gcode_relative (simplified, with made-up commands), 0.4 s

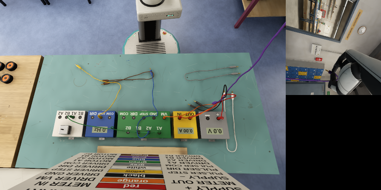R 764 188 654, 97 12 -22, -2 92 39, 0, tips 25 54 154, 26 78 157, 10 64 89, -15 61 80, -31 60 72. Base. Camera 983 -98 774, -32 -2 -95, 7 100 -5

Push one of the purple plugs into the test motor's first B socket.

G91 G1 X-20.0 Y-59.0 Z-27.7 A-1.8 B1.8 C-3.7 S0.0
